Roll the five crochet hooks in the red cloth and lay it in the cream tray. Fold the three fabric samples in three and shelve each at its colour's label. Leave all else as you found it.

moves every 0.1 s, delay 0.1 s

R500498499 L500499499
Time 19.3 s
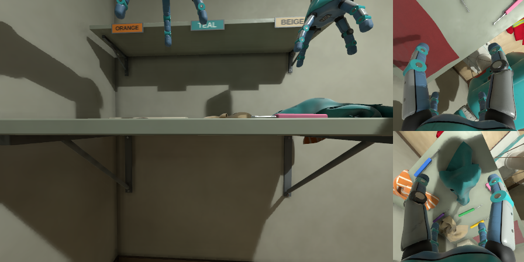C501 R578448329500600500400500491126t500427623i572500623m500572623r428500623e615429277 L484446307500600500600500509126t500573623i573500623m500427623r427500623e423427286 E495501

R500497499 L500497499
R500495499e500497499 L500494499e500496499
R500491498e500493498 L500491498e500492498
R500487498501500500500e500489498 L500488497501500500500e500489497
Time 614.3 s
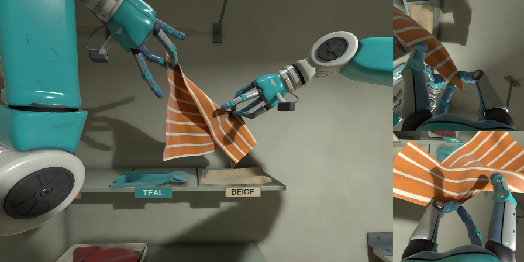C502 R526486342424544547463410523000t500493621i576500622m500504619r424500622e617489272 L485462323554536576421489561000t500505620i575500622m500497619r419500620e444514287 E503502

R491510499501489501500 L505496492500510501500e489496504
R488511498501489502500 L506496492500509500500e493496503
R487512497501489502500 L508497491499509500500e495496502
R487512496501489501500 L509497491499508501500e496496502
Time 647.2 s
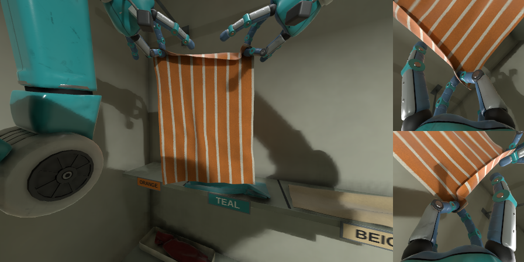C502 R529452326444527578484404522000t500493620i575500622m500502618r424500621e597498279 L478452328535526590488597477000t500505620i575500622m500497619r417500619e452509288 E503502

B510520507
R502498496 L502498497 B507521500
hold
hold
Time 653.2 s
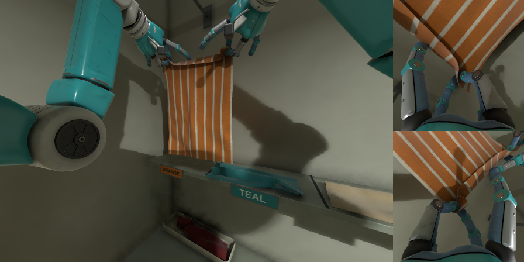C506 R521449346476526594493403525000t500493620i575500622m500503618r425500621e582488281 L475449366537526589490597476000t500505620i575500622m500497619r417500619e446504296 E508506

R490500511501504500500 L491499516500498500500
R490499511500504500500 L492499516
R490499512500505500500 L493499516500499500500
R491499512500505500500 L493500516500498500500
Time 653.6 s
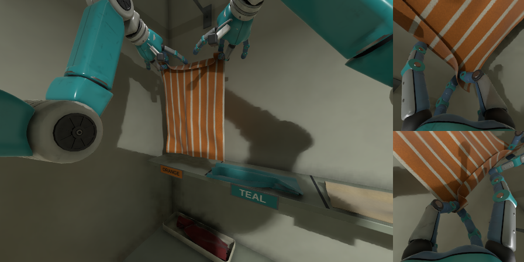C506 R516450352483526595495403525000t500493620i575500622m500503618r425500621e576485283 L471449374536526590491597475000t500505620i575500622m500497619r417500619e444502298 E508506

R491500512500505500500 L493500517
R492500512500505500500 L494499517
R493499511500505500500 L495499517501499500500
R495499511500506500500 L497500517
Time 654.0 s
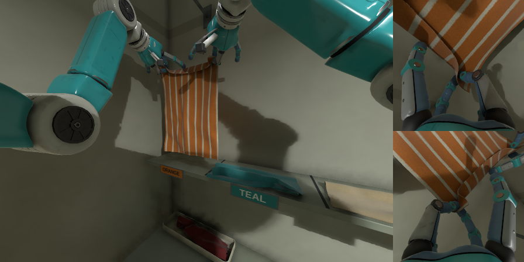C506 R513450358490526596497403526000t500493620i575500622m500502618r425500621e570483283 L469450382534526590491596475000t500505620i576500622m500497619r417500619e442499299 E508506

R497500512500506500500 L500500518
R501501513500506500500 L503500518
R503502513501506500500 L506501517
R505503513501506500500 L506503516
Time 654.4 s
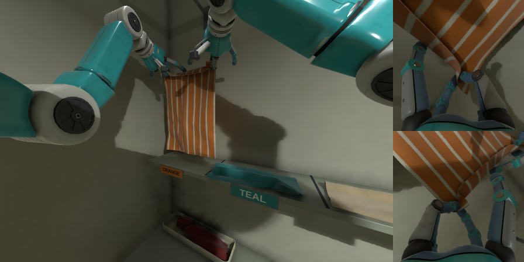C506 R512451364499526597499403526000t500493620i575500622m500502618r425500621e564480284 L469451390534526591491597476000t500505620i576500622m500497619r417500619e441495300 E508506

R506504514500505500500 L506504516
R507504515500505500500 L507505515
R507504516500505500500 L507505515
R508504515500505500500 L507505514
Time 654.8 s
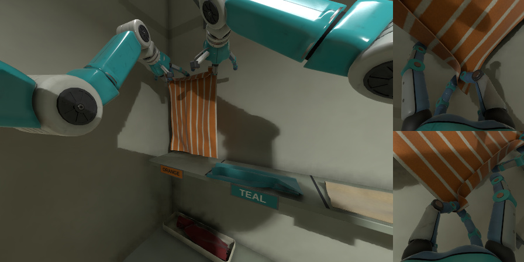C506 R515453371506526596501403526000t500493620i575500622m500502618r425500621e561478283 L472454398534526591491597476000t500505620i576500622m500497619r417500619e442492300 E508506

R509505513500505500500 L507505513
R508504510500504500500 L506504510
R505503507500503500500 L505502507
R503501502 L502501503500499500500
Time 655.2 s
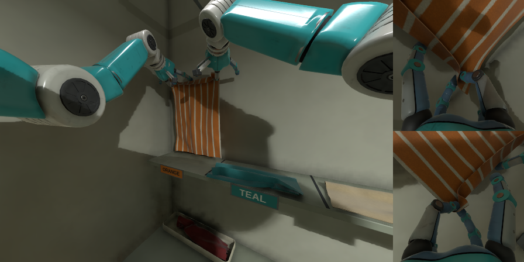C506 R518456377513526596503403526000t500493620i575500622m500502618r425500621e559477283 L475456404534526591491597476000t500505620i576500622m500497619r417500619e444488301 E508506

R501499499
hold
hold
hold
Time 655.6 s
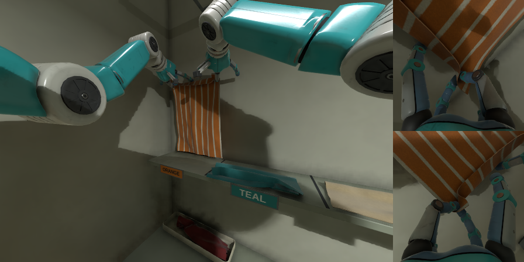C506 R519456378513526596503403526000t500493620i575500622m500502618r425500621e558477283 L476457404533526591491597476000t500505620i576500622m500497619r417500619e444488301 E508506

hold
hold
hold
hold
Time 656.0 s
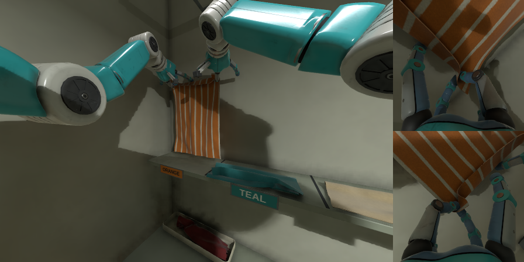C506 R519456378513526596503403526000t500493620i575500622m500502618r425500621e558477283 L476457404533526591491597475000t500505620i576500622m500497619r417500619e444488301 E508506

hold
hold
hold
hold
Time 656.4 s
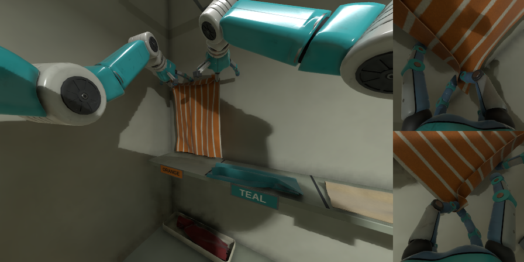C506 R519456378513526596503403526000t500493620i575500622m500502618r425500621e558477283 L476457404533526591491597475000t500505620i576500622m500497619r417500619e444488301 E508506

hold
hold
hold
hold
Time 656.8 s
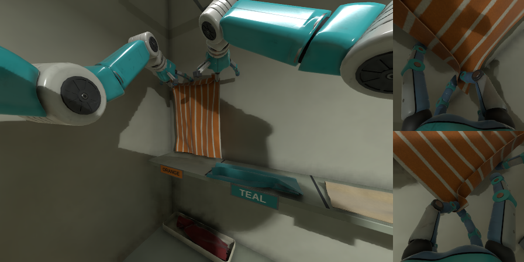C506 R519456378513526596503403526000t500493620i575500622m500502618r425500621e558477283 L476457404533526591491597475000t500505620i576500622m500497619r417500619e444488301 E508506

hold
hold
hold
hold
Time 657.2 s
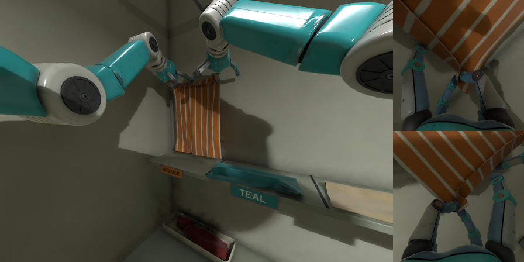C506 R519456378513526596503403526000t500493620i575500622m500502618r425500621e558477283 L476457404533526591491597475000t500505620i576500622m500497619r417500619e444488301 E508506

hold
hold
hold
L499498499500500498500
R499499499 L499498500499499497500
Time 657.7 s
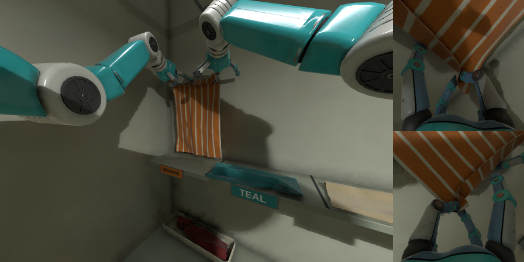C506 R519456378513526596503403526000t500493620i575500622m500502618r425500621e558477283 L476457404533526591492597475000t500505620i576500622m500497619r417500619e444488301 E508506

R498499499 L498498500498498495500
R498499499 L498497500498498493500
R499499499 L498498500498498493500
R499499500 L498498500497498493500
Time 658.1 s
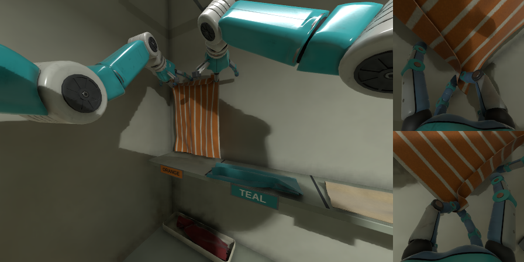C506 R518457378513526596503403526000t500493620i575500622m500502618r425500621e557477283 L475457405533526591500596473000t500505620i576500622m500497619r417500619e445487301 E508506

R499499500500501501500 L498498500497498493500
R499500500 L498498500498498493500
R499501500500501500500 L498499500498498493500
R500502500 L499500500497498493500
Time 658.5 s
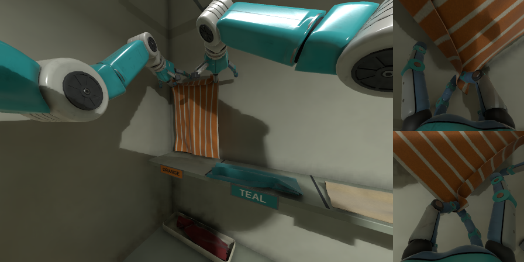C506 R518457379514526595504403526000t500493620i575500622m500502618r425500621e556476283 L474456405533526591511594469000t500505620i576500622m500497619r417500619e445487301 E508506

R500504500500502500500 L499502500498498494500
R500506499 L500504500499498495500
R500505499 L500505499499499497500
R501503499 L500502499499499498500
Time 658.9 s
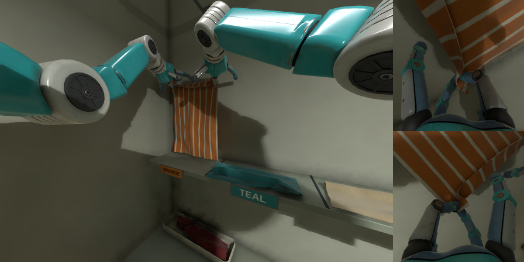C506 R517460380516526595504404526000t500493620i575500622m500502618r425500621e555477283 L474458406533526591520592467000t500505620i576500622m500497619r417500619e446488300 E508506

R501500499501501500500 L500500499
hold
R499498498500500500500 L499498498
hold
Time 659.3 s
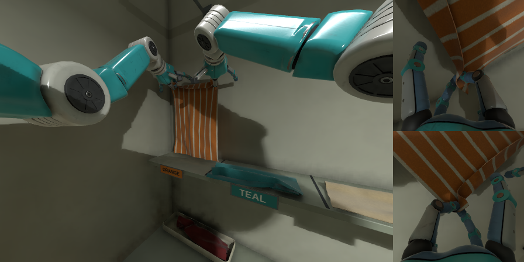C506 R518461380517526595505403525000t500493620i575500622m500502618r425500621e555478283 L475459406533526591521592466000t500505620i576500622m500497619r417500619e446488300 E508506

hold
R501498498
hold
hold
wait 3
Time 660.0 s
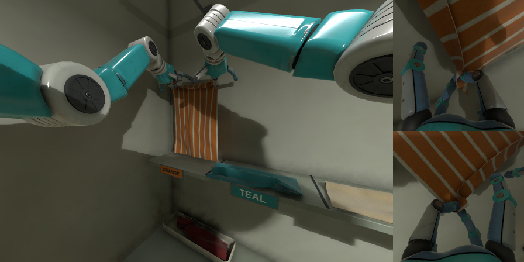C506 R518461380516526595505403525000t500493620i575500622m500502618r425500621e555478283 L475459406533526591521592466000t500505620i576500622m500497619r417500619e446489300 E508506

hold
hold
hold
hold
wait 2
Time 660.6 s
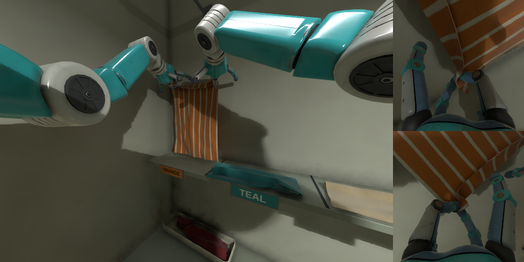C506 R518461380516526595505403525000t500493620i575500622m500502618r425500621e555478283 L475459406533526591521592466000t500505620i576500622m500497619r417500619e446489300 E508506

R499502497 L499502498
R498505496 L498506497
R496508493 L497508495
R495509491 L496509492
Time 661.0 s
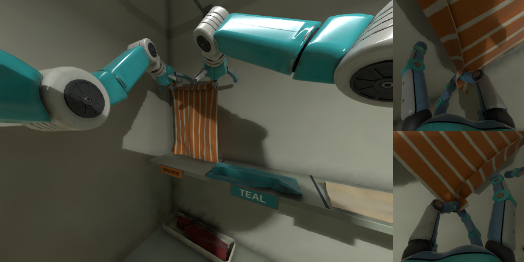C506 R517462379516526595505403525000t500493620i575500622m500502618r425500621e556479283 L474461405533526591521592466000t500505620i576500622m500497619r417500619e446490300 E508506

R494508489 L494508489
R494506488500499500500e506507500 L492507487
R493506487 L492505487
R494506488500499500500 L493506488
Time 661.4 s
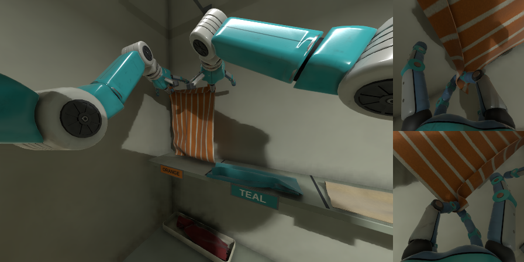C506 R515467375515526595504403525000t500493620i575500622m500502618r425500621e557483283 L471465401533526591521592466000t500505620i576500622m500497619r417500619e446498298 E508506

R493508488500498500500 L493507488e500516495
R494509489 L493509489e502516494
R494508489500498500500 L494509490
R494509489500498500500 L494509490
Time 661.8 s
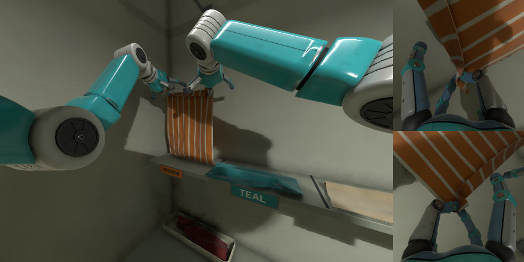C506 R512471370513526596504403526000t500493620i575500622m500502618r425500621e558487283 L469469396533526591521592466000t500505620i576500622m500497619r417500619e445505296 E508506

R494509489500498500500 L494510490
R494510489500498500500 L494510490
R494510489500498500500 L494509490
R495510489500498500500 L494509490
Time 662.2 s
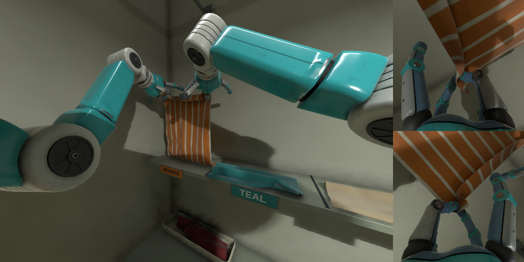C506 R509475366510526596503403526000t500493620i575500622m500502618r425500621e560492282 L466474392533526591521592466000t500505620i576500622m500497619r417500619e445511294 E508506

R495509489499498500500 L494510490499500500500
R495510489499498500500 L494510490
R494510490499498500500 L494510490499500501500
R495510490498498500500 L494510490498500501500
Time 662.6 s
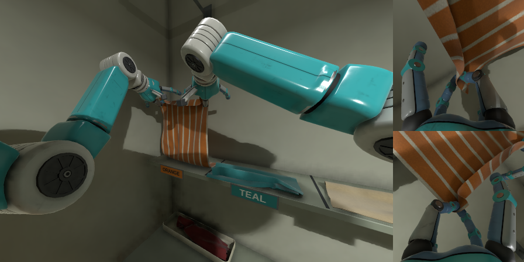C506 R506480362507527596502404527000t500493620i575500622m500502618r425500621e561496281 L464479388533527590521591465000t500505620i576500622m500497619r417500619e444517291 E508506

R495510491498498500500 L494511490
R496510491498498500500 L495510491498500500500
R497509492498498500500 L496507493498500501500
R497505494 L497505494
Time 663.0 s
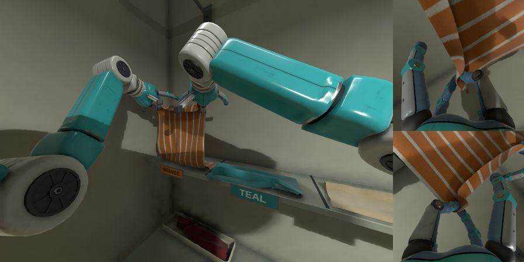C506 R504486359504530595501405530000t500493620i575500622m500502618r425500621e561500280 L461484385533530590520591462000t500505620i576500622m500497619r417500619e443521288 E508506

R499502496
hold
hold
hold
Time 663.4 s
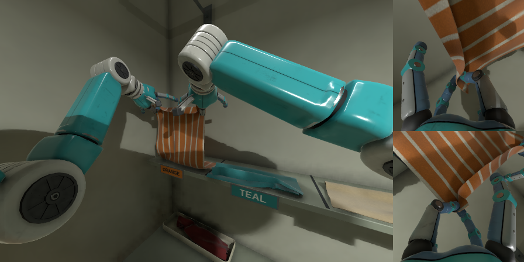C506 R504487358503530595501405530000t500493620i575500622m500502618r425500621e561502280 L461486384533531589519590462000t500505620i576500622m500497619r417500619e442523288 E508506

hold
hold
hold
hold
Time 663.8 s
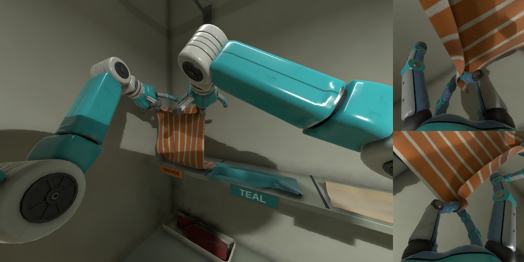C506 R504487358503530595501405530000t500493620i575500622m500502618r425500621e561502280 L461486384533531589519590462000t500505620i576500622m500497619r417500619e442523288 E508506

R500501499 L499501499
R500505499 L499505499
R500509499 L499510499
R501512500499500500500 L500512499
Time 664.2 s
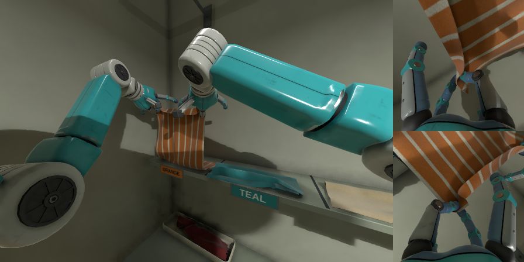C506 R504489358503530595501405530000t500493620i575500622m500502618r425500621e561503279 L461487384533531589519591462000t500505620i576500622m500497619r417500619e442523287 E508506

R502512502 L502512501499500500500
R503511504499501500500 L504511504
R505510506499503500500 L505510507499500500500
R505509508499503501500 L505508508499500500500
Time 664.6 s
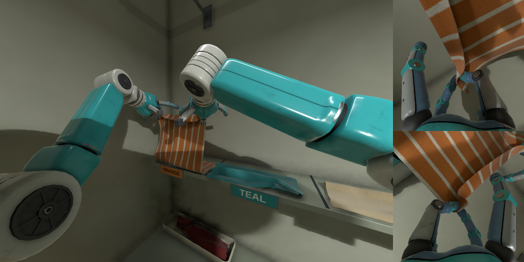C506 R505495360505532595501405532000t500493620i575500622m500502618r425500621e562505278 L462493386533532589519590461000t500505620i576500622m500497619r417500619e442526285 E508506

R505507508499502501500e500498501 L506506509499500501500
R506507508499502500500 L506506510499500501500
R507507509499503500500 L506506510
R507507510498503500500 L506507509499499500500
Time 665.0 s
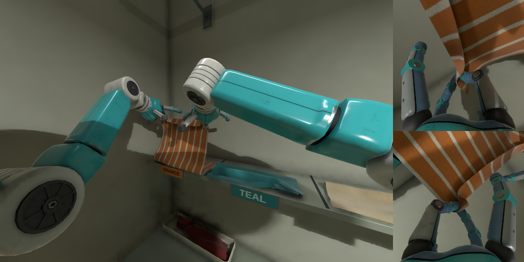C506 R508499364508533594503406533000t500493620i575500622m500502618r425500621e562505278 L465497390533533588518590459000t500505620i576500622m500497619r417500619e443525286 E508506

R506506509498503500500 L506507509498499500500
R506506508499503500500 L506507509498500501500
R506507508499503500500 L505507509
R506508508499503500500 L505508508499500500500
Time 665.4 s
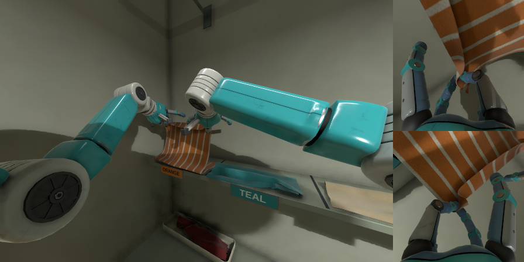C506 R510503369512535593505407535000t500493620i575500622m500502618r425500621e560505279 L467501395532536588517589457000t500505620i576500622m500497619r417500619e444522288 E508506

R506509508499503500500 L505509508
R506509507499502500500 L505508508499500500500
R506508507499502501500 L506508508
R506509507499503501500 L506508508499500501500
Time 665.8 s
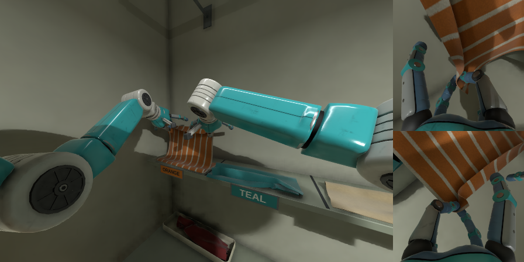C506 R513507373516537592506407537000t500493620i575500622m500502618r425500621e559504278 L470506399532537587517588456000t500505620i576500622m500497619r417500619e445520289 E508506

R505509507499503500500 L505509507
R505509507499503500500 L504509507499501500500
R505509508499502500500 L505509507499501500500
R506509508499502500500 L505509507
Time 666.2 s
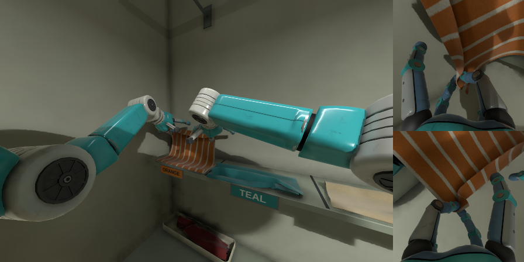C506 R515512377519539590508408538000t500493620i575500622m500502618r425500621e556504278 L472510403533539586516587454000t500505620i576500622m500497619r417500619e445518290 E508506

R506509508499503500500 L505509507499500501500
R505509507499503501500 L504508507
R504507505499502501500 L503506506499500500500
R503504503 L503505504
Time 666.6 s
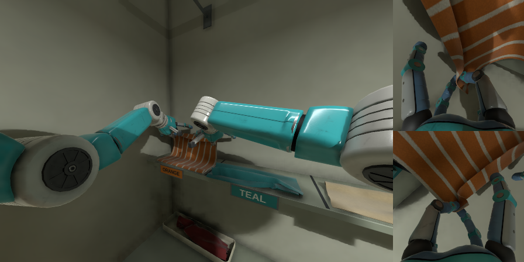C506 R518517380522540589510409539000t500493620i575500622m500502618r425500621e553502278 L475515406532540586515587453000t500505620i576500622m500497619r417500619e445515292 E508506

R501501500500501500500
hold
R500498498
hold
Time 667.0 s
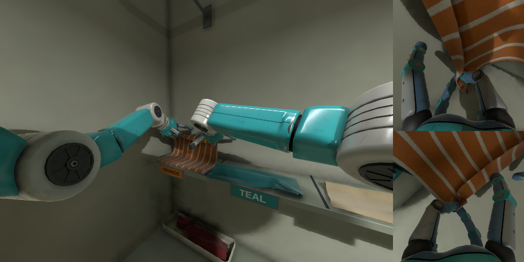C506 R518518381523541588511409539000t500493620i575500622m500502618r425500621e552502278 L475516407533541585516587453000t500505620i576500622m500497619r417500619e446513292 E508506

L500499499
hold
hold
hold
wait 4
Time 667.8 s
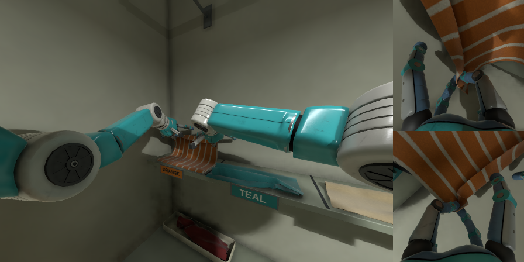C506 R518518381523541588511409539000t500493620i575500622m500502618r425500621e552502278 L475516407533541585516587453000t500505620i576500622m500497619r417500619e446513292 E508506

hold
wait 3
R500501500 L500501500500501501500
R501504500499500500500 L500505501
R501508500498500500500 L500509501499500501500
